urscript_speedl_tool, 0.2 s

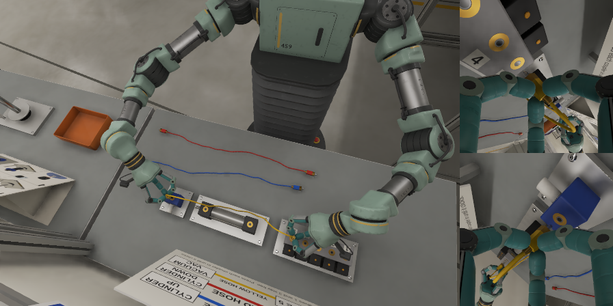R -300 779 210, 43 76 -49, 37 36 86, 11, tips 0 -15 132, 9 5 132, -12 8 133. L 105 783 72, -64 76 -12, -17 -29 -94, 11, tips 0 16 132, 9 -5 132, -13 -8 132. Base. Camera 883, -10 90 42, 99 11 0

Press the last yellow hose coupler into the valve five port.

speedl(in_tool([0.000, 0.002, 0.001, 0.00, 0.00, 0.00]), a=5) # right
rq_move(255) # right
set_thumb([0.000, 0.000, 0.000]) # right
set_index([0.000, 0.000, 0.000]) # right
set_middle([0.000, 0.000, 0.000]) # right
speedl(in_tool([0.000, -0.002, -0.004, 0.00, 0.00, 0.00]), a=5) # left
rq_move(255) # left
set_thumb([0.000, 0.000, 0.000]) # left
set_index([0.000, 0.000, 0.000]) # left
set_middle([0.000, 0.000, 0.000]) # left
set_base([0.000, 0.000, 0.00])
